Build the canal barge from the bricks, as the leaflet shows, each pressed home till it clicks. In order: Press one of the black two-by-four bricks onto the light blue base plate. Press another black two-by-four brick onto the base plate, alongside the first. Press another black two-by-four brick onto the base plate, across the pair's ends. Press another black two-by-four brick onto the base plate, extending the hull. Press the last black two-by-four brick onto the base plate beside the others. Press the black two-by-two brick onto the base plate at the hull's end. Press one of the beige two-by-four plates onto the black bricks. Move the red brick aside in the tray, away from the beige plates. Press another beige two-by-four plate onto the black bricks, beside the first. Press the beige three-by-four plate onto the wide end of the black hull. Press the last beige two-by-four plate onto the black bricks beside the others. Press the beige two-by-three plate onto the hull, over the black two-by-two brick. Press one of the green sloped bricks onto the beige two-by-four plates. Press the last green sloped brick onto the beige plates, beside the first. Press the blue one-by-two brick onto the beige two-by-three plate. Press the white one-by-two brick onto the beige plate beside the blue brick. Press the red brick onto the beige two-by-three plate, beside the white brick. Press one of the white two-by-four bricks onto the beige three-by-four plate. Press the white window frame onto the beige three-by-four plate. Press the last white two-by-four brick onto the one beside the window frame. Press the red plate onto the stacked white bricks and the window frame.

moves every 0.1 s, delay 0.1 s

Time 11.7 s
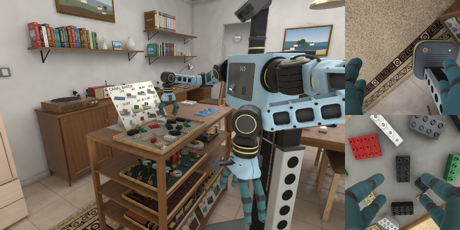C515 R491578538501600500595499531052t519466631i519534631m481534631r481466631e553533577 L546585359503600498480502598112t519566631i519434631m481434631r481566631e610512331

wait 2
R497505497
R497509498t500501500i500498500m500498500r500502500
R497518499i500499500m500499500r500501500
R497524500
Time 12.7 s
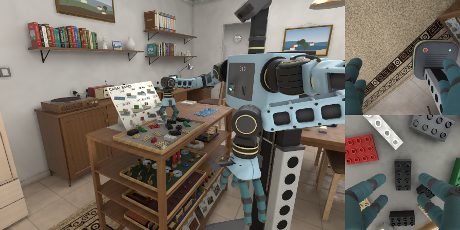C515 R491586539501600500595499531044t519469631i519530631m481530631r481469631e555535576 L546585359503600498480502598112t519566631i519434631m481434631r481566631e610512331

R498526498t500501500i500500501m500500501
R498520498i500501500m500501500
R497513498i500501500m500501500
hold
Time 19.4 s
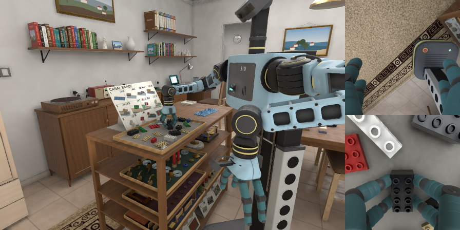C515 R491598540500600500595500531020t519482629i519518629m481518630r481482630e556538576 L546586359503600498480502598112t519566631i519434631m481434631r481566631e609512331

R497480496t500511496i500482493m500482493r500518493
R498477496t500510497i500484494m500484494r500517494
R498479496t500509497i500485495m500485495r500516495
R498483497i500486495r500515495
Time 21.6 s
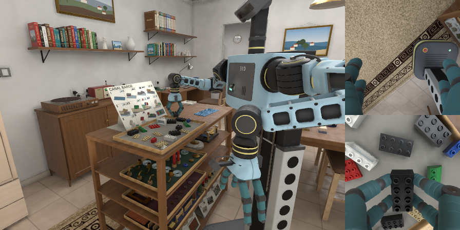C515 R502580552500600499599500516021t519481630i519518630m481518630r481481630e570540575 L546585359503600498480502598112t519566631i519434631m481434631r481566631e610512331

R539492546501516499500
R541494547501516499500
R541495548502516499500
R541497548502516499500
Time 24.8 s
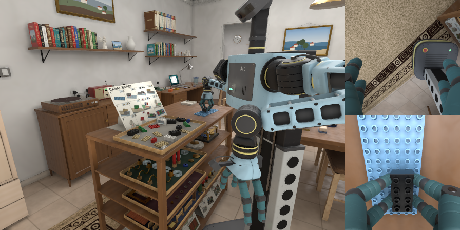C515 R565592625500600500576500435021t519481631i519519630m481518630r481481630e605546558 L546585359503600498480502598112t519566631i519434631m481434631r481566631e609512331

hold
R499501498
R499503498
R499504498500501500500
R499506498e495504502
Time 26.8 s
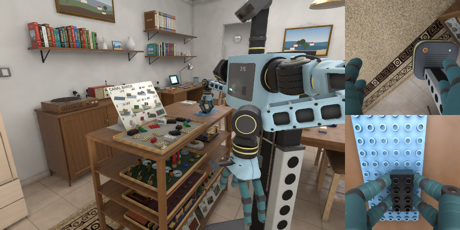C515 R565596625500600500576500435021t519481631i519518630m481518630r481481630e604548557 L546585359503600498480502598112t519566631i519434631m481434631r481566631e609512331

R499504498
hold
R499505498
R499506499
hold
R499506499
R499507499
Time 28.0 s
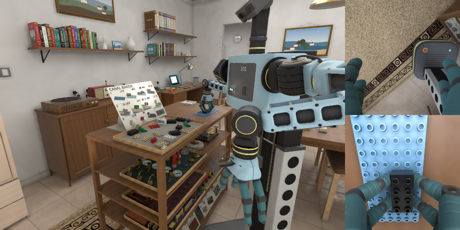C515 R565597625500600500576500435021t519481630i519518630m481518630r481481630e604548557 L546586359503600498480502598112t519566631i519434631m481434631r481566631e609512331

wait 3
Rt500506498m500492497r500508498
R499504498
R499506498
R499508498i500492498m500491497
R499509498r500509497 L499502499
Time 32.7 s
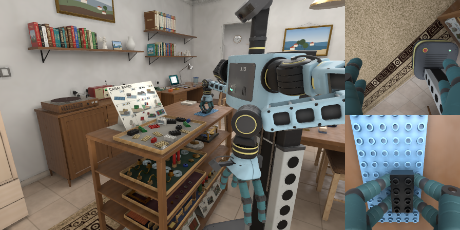C515 R564597625500600501576500435020t519482630i519518630m481518630r481482630e604548557 L546585359503600498480502598112t519566631i519434631m481434631r481566631e609512331

Rt500497500i500503500m500503500r500497500
Rt500495500i500505500m500505500r500495500
Rt500491501i500510501m500510501r500490501
Rt500491501i500511501m500512501r500491501
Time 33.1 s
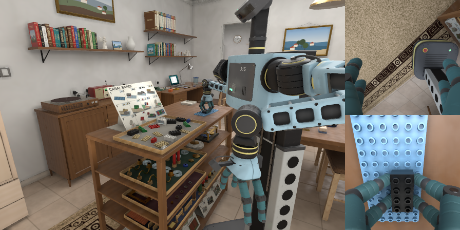C515 R564597625500600500576500435026t519479630i519521630m481520630r481479630e605547557 L546585359503600498480502598112t519566631i519434631m481434631r481566631e609512331

Rt500494501i500512501m500512501
Ri500510501m500508501
Ri500502500m500501500
Ri500498500m500498500
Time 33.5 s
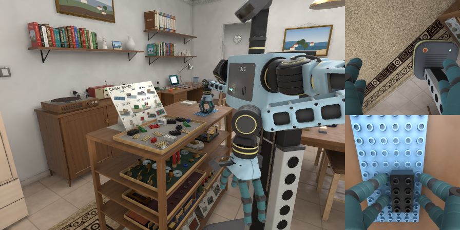C515 R564597625500600500576500435047t519471631i519533631m481533631r481470631e605548557 L546585359503600498480502598112t519566631i519434631m481434631r481566631e609512331

R499498498
R500494498
R500490498
R500487498
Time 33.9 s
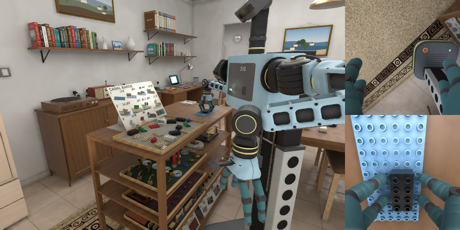C515 R565596625500600500576500435044t519470631i519531631m481531631r481470631e605547557 L546585359503600498480502598112t519566631i519434631m481434631r481566631e609512331

R499486498
R498487497
R498491497
hold
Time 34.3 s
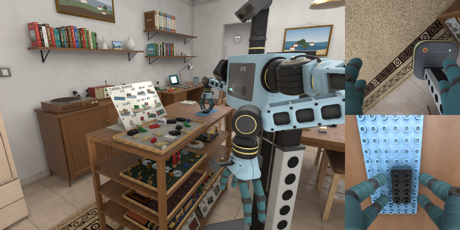C515 R565592624500600500576500435044t519470631i519531631m481531631r481470631e605546558 L546585359503600498480502598112t519566631i519434631m481434631r481566631e609512331

hold
Rt500504500i500497500m500497500r500503500
Rt500505500i500495500m500495500r500505500
Rt500505500
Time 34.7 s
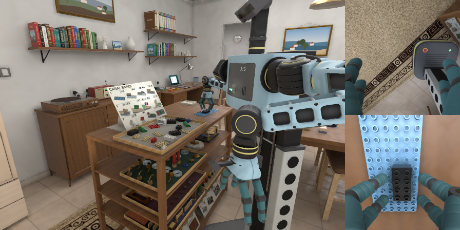C515 R564591624500600500576500435041t519472631i519530631m481530631r481471631e605546558 L546585359503600498480502598112t519566631i519434631m481434631r481566631e609512331

Rt500505500i500496500m500495500r500505500
Rt500505500i500496500m500496500r500505500
Rt500505500i500496500m500496500r500505500
Rt500505500i500496500m500496500r500505500
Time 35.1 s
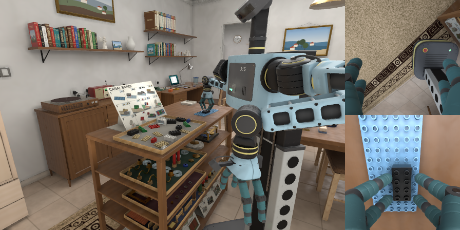C515 R564591624500600500576500435030t519479631i519525631m481524631r481477631e605546558 L546586359503600498480502598112t519566631i519434631m481434631r481566631e609512331

Rt500505500i500496500m500496500r500505500
Rt500505500i500496500m500496500r500505500
Rt500505500i500496500m500496500r500505500
Rt500505500i500496500m500496500r500505500
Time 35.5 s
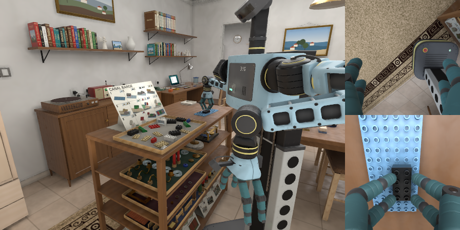C515 R564591624500600500576500435019t519485631i519520631m481520631r481483631e605546558 L546586359503600498480502598112t519566631i519434631m481434631r481566631e609512331

Rt500505500i500496500m500496500r500505500
Rt500505500i500496500m500501500r500505500
Rt500505500i500501500r500505500
Rt500505500r500505500
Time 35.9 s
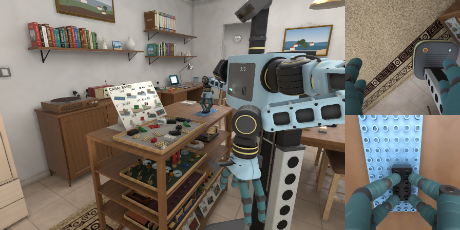C515 R564591624500600500576500435009t519491631i519516631m481517631r481488631e605546558 L546586359503600498480502598112t519566631i519434631m481434631r481566631e609512331

Rt500505500r500505500
Rt500503500r500505500
Ri500498500m500498500r500502500
Rt500507496i500487496m500487496r500511495
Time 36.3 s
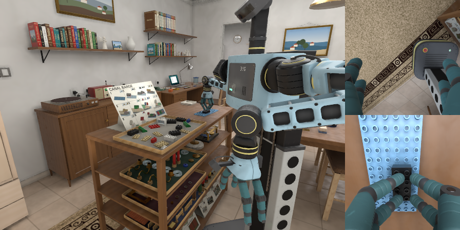C515 R564591624500600500576500435006t519496631i519518631m481519631r481494631e605546558 L546586359503600498480502598112t519566631i519434631m481434631r481566631e609512331

Rt500501500i500496500m500496500r500502500
Rt500499501i500497501m500497501
Ri500499502m500499502
Ri500497501m500497501
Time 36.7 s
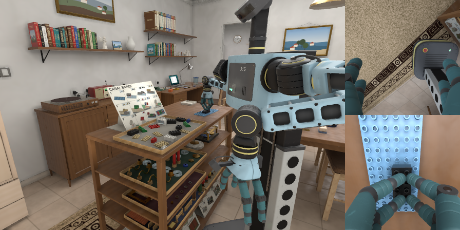C515 R564591624500600500576500435000t519497631i519513631m481514631r481497630e605546558 L546586359503600498480502598112t519566631i519434631m481434631r481566631e609512331

Ri500495500m500495500
Ri500494500m500495500
Ri500494500m500495500
R497503499i500494500m500494500
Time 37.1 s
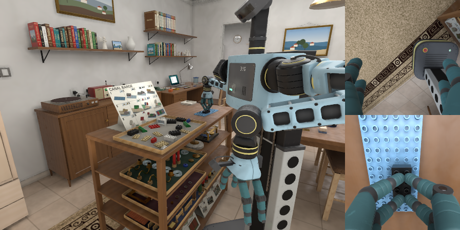C515 R564591624500600500576500435000t519495632i519509632m481509632r481495631e605546558 L546586359503600498480502598112t519566631i519434631m481434631r481566631e609512331

R495506501t500505497i500492496m500492496r500508496
R495509501t500510494i500485492m500486492r500515492
R495511501t500516491i500477486m500478487r500523486
R497512500t500522486i500467477m500468478r500532477
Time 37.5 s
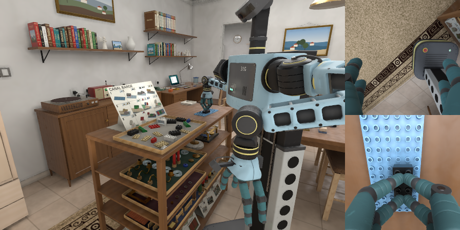C515 R564591624500600500576500435000t519496631i519507631m481507630r481496631e605546558 L546586359503600498480502598112t519566631i519434631m481434631r481566631e609512331

R497512500
R497513500i500468478m500469479
R497512500
hold
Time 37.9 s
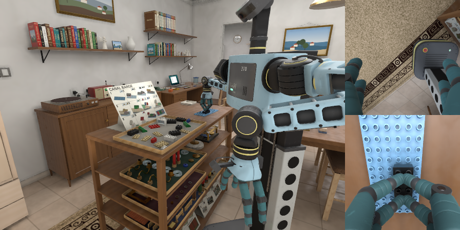C515 R564592624500600500576500435000t519497630i519506630m481507630r481497630e604546559 L546586359503600498480502598112t519566631i519434631m481434631r481566631e609512331

R497513500
R497514500
hold
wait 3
R497515500
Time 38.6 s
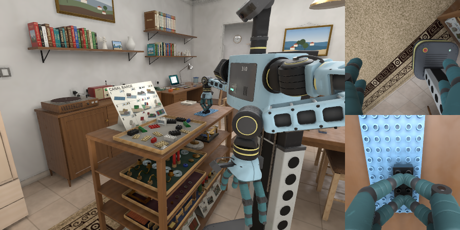C515 R564592624500600501576500435000t519497630i519506630m481507630r481497630e604546559 L546586358503600499480502598112t519566631i519434631m481434631r481566631e609512331

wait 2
R497505501
R497507501
R496500501500499500500
R497490499i500469479r500530478
R496476497t500515491i500476485m500476486r500523485
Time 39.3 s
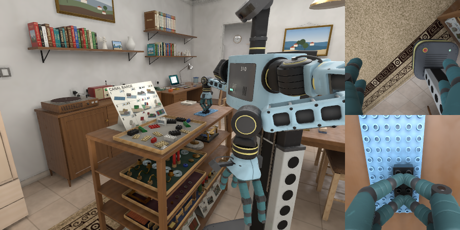C515 R563592625501600500576500435000t519497630i519506630m481507630r481497630e604545559 L546586359503600498480502598112t519566631i519434631m481434631r481566631e609512331

R495462493500498500500t500501498i500492496m500492496r500505496
R488456485500498500500t500489501i500508501m500507501r500489501
R478457477500497500500t500492501i500506501m500505501r500491501
R468466468500496500500t500485501i500514501m500514501r500484501e493498506
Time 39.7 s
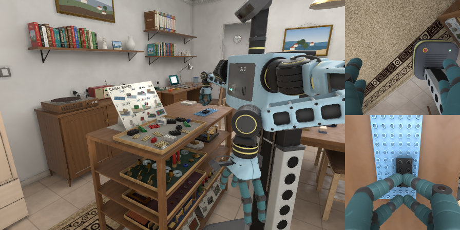C515 R561581623500600500577500436001t519491630i519508630m481509630r481492630e605543560 L546585359503600498480502598112t519566631i519434631m481434631r481566631e610512331

R461476461499496500500t500494500i500506500m500506500r500493500
R457486456499496500500t500487500i500514500m500514500r500486500
R455493453499496500500t500496500i500505500m500505500r500495500
R454497452499496500500t500487500i500514500m500514500r500486500
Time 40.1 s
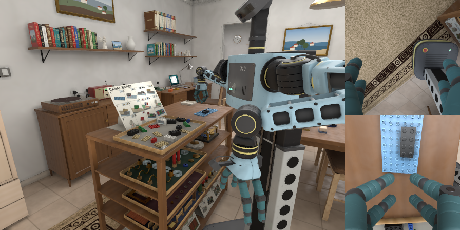C515 R548573610500600501580500440028t519477631i519522631m481522631r481478631e603544561 L546585359503600498480502598112t519566631i519434631m481434631r481566631e609512331

R453501452499496500500t500496500i500505500m500505500r500495500
R453504453499496500500t500486500i500515500m500515500r500486500
R452507453499496500500t500496500i500505500m500505500r500495500
R452510454499496500500t500486500i500515500m500515500r500485500
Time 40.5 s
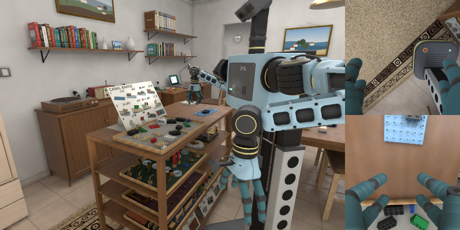C515 R536573597500600501582500443047t519468631i519531631m481531631r481469631e599545563 L546585359503600498480502598112t519566631i519434631m481434631r481566631e609512331

R453511455499496500500t500496500i500505500m500505500r500495500
R455514457499496500500t500491500i500510500m500510500r500490500
R456516458499495500500e479498512
R459519461e482492513
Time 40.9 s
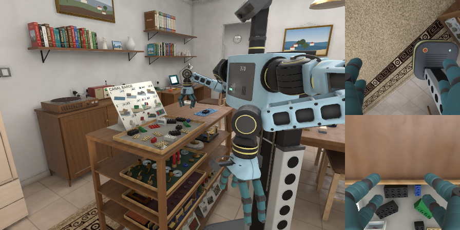C515 R522576584501600501584499447065t519459631i519541632m481541631r481459631e592546566 L546585359503600498480502598112t519566631i519434631m481434631r481566631e609512331

R463521465499496500500
R471523472
R479523479499498501500
R487520486
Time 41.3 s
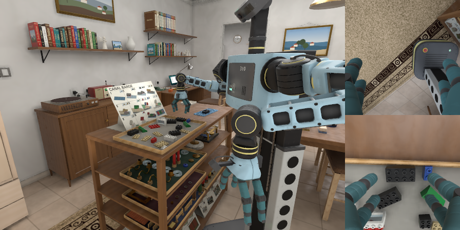C515 R511583574502600500587499450072t519456631i519544632m481544631r481456631e584544571 L546585359503600498480502598112t519566631i519434631m481434631r481566631e610512331

R493516491499499501500
hold
R498506497
hold
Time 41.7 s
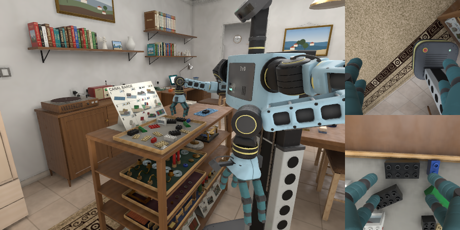C515 R509587571501600500587499451072t519456631i519544632m481544631r481456631e583544571 L546585359503600498480502598112t519566631i519434631m481434631r481566631e610512331

hold
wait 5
R498502499
hold
hold
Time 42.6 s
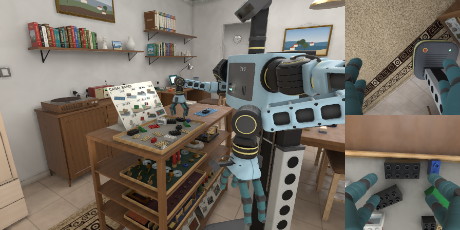C515 R509587571501600499587499451072t519456631i519544632m481544631r481456631e583544571 L546586359503600498480502598112t519566631i519434631m481434631r481566631e610512331

hold
R498503498
R497505499t500504500i500494500m500494500r500506500
R497509499t500499500i500501500m500501500r500499500
R497512499501500500500t500503500i500495500m500495500r500505500
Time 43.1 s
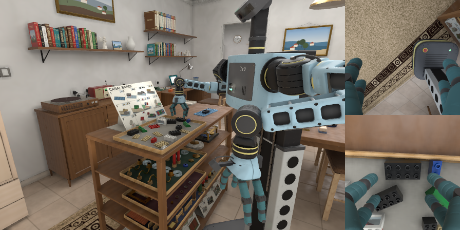C515 R509588571501600499587499451068t519458631i519542632m481542631r481458631e583544571 L546586359503600498480502598112t519566631i519434631m481434631r481566631e610512331

R497515498t500499500i500501500m500501500r500499500
R498517498
R498517498
R499517498
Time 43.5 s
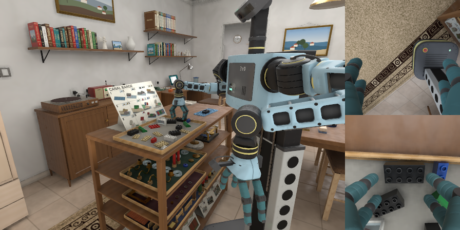C515 R508593571501600500587499451068t519458631i519542632m481542631r481458631e583545571 L546586359503600498480502598112t519566631i519434631m481434631r481566631e610512331

R499514498500501500500
R499511498
hold
hold
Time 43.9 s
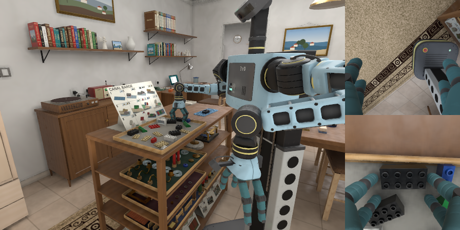C515 R508597571501600500587499450069t519457631i519542632m481542631r481458631e583545570 L546586359503600498480502598112t519566631i519434631m481434631r481566631e610512331

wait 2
Rt500504500i500496500m500496500r500504500
hold
Rt500504500
Rt500504500i500496500m500496500r500504500
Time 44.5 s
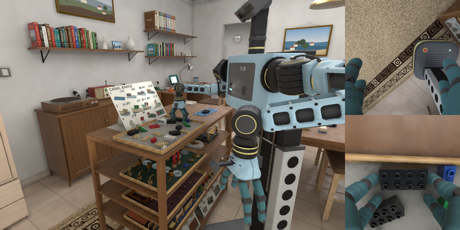C515 R508597571501600500587499450063t519460631i519540632m481540631r481460631e583545570 L546586359503600498480502598112t519566631i519434631m481434631r481566631e610512331

Rt500504500i500496500m500496500r500504500
Rt500505499i500493499m500493499r500507499
Rt500514498i500478496m500479496r500521496
Rt500504499i500495499m500495499r500505499
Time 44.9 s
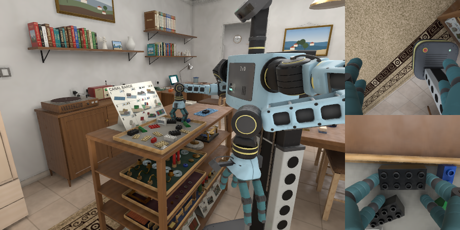C515 R508597571501600500587499450057t519464631i519537631m481534631r481466631e583545570 L546586359503600498480502598112t519566631i519434631m481434631r481566631e610512331

R499502499t500511499i500485498m500487498r500513498
Rt500515497i500480496m500488497r500512497
Rt500512499i500484498m500493499r500507499
Rt500509499i500487498m500500501r500501500
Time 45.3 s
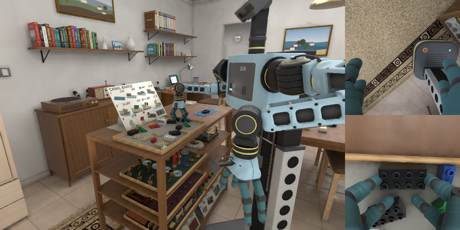C515 R508597571501600500587499450053t519466630i519535631m481517628r481483628e583545570 L546586359503600498480502598112t519566631i519434631m481434631r481566631e610512331

Rt500507500i500489499m500506502r500494502
Rt500506500i500490500m500507502r500493502
Rt500505500i500492500m500507501r500493502
Rt500505500i500493500m500506501r500494501
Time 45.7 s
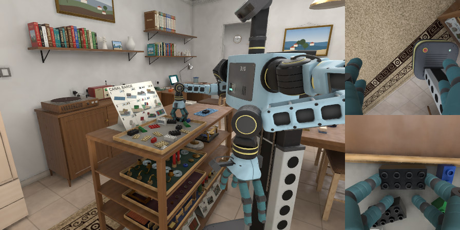C515 R508597571501600500587499450054t519466631i519536631m481523630r481477630e583545570 L546586359503600498480502598112t519566631i519434631m481434631r481566631e610512331

Rt500504500r500495501
R499502498i500494499m500503500
R499501498m500502500
R499499498m500502500r500498500
R498497498
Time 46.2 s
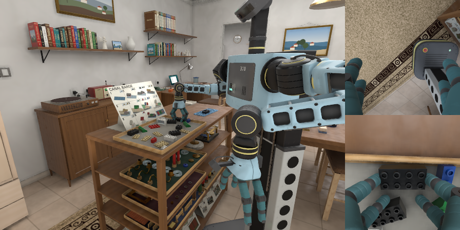C515 R508597571501600500587499450055t519465631i519536631m481528631r481472631e583545570 L546586359503600498480502598112t519566631i519434631m481434631r481566631e609512331

R498493499i500494500
R498490499i500495500
R499486499500501500500
R500483499500503500500
